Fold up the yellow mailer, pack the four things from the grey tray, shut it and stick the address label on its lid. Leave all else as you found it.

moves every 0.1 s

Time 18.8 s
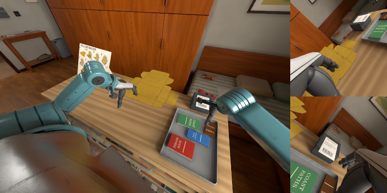C544 R581605325500600500566500575096t515488623i521606624m504606625e592570239 L477595345500600500434500425096t515512623i521394624m504394625e404586305 E541544

hold
R507499487502496499500 L504500501501504498500
R518497467505490498500 L511501504503510495500
R526496453508486498500 L515501505504513493500
R527495450508485498500 L517501505504514492500
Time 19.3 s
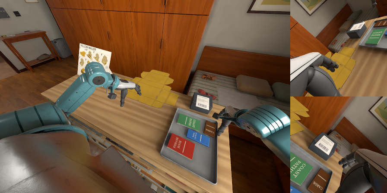C543 R589604311502600509554491584096t515488623i521606624m504606625e602573224 L482596347508600503424508436096t515512623i521394624m504394625e404588304 E541544

R526495450508485498500e531498429 L516502506504515492500
R526496450508485498500e525491425 L515503507504515492500
R527497450508485498500 L515502507504515492500
R527496450508485498500 L516502506504515492500
R526496450507485498500 L516503506504514492500
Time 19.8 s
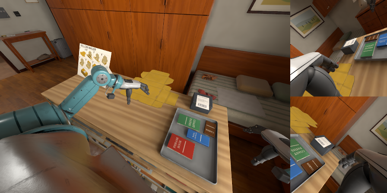C543 R602601285503597524529476593096t515488623i521606624m504606625e613568184 L491597350524597506411524460096t515512623i521394624m504394625e406590303 E541544

R526496450507485498500 L516502507504514492500
R525496453507486498500 L515502506504514493500
R523495459507487498500 L513502506503512494500
R521496463506489499500 L512502506503511494500
R518496469505491499500 L511501505503509495500
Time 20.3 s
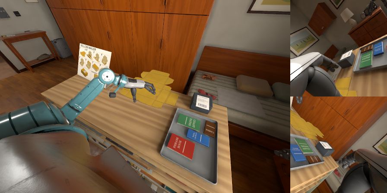C544 R614599262499593536506464593096t515488623i521606624m504606625e609551154 L499598353537593505409537483096t515512623i521394624m504394625e410592306 E541544

R516497474505492499500 L509501503502507496500
R514498477504493499500 L508501503502507496500
R513499478503493499500 L508501503502507496500
R509498484503495499500 L506500502501505497500
hold
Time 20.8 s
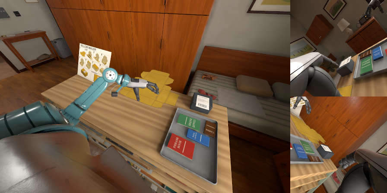C544 R620598252497591542495458590096t515488623i521606624m504606625e604543145 L503598354543590503410543494096t515512623i521394624m504394625e414593308 E541544

hold
hold
hold
R500500500500499500500
Re500502499 Le500502502
R500499500e499503499 Le500504504
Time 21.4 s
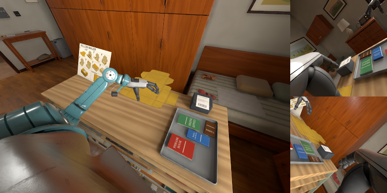C543 R620597252497591542494458590096t515488623i521606624m504606625e604543145 L503597354543590503410543494096t515512623i521394624m504394625e414593308 E541544

Re499505498 L500499501e500506506
Re499506498 Le500507507
R500499500e499507497 Le499509508
Re498509497 Le499510509
Re498510497 Le500511510
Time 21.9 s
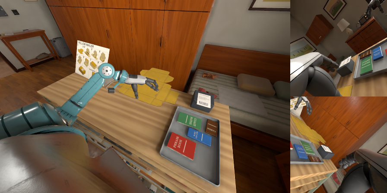C543 R618590250497591542494458591096t515488623i521606624m504606625e602539142 L501590352543590503410543494096t515512623i521394624m504394625e412590310 E541544

Re498511497 Le500512510
Re498511498 Le500512511
Re498512498 Le500512512
Re497513498 Le501512512
Re497513498 Le501512511
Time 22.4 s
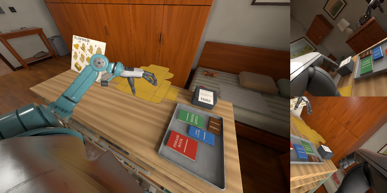C544 R615578246497591542494458591096t515488623i521606624m504606625e598534137 L498578349542590503410543494096t515512623i521394624m504394625e409585312 E541544

Re498511499 Le501510511
Re498511499 Le501509510
Re498510500 L500501500e501508509
R500501500e498509500 Le501508508
Re499508500 Le501506507
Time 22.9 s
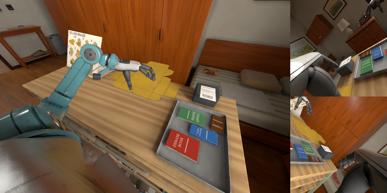C544 R612569243497591542494458590096t515488623i521606624m504606625e594530134 L495569345543590503410543494096t515512623i521394624m504394625e406580314 E541544

hold
R500501500e500503500 L500501500e501502503
R500501500e500502500 Le500502502
hold
L500500500
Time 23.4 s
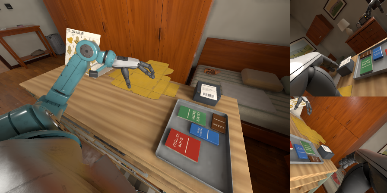C544 R611566242497591542494458590096t515488623i521606624m504606625e592529133 L494566344543590503410543494096t515512623i521394624m504394625e406578314 E541544

hold
hold
B500501501
B500508505
B499521513
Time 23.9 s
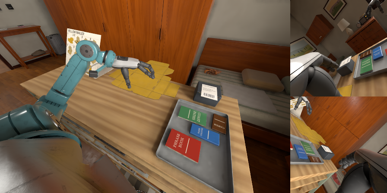C543 R611566242497591542494458590096t515488623i521606624m504606625e592529133 L494566344543590503410543494096t515512623i521394624m504394625e405578315 E541544

B498535522
B497547530
B496555536
B496558538
B496557537
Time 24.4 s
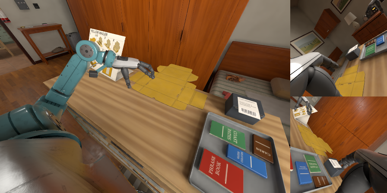C544 R611566242497591542494458590096t515488623i521606624m504606625e592529133 L494566344543590503410543494096t515512623i521394624m504394625e406578314 E541544

B496553534
B497544529
B498533522
B499519513
hold
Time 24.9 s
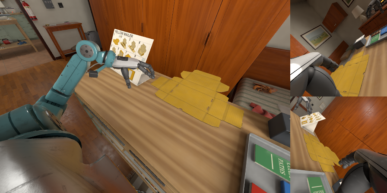C544 R611566242497591542494458591096t515488623i521606624m504606625e593529132 L494566344543590503410543494096t515512623i521394624m504394625e406578314 E541544

hold
hold
hold
hold
hold
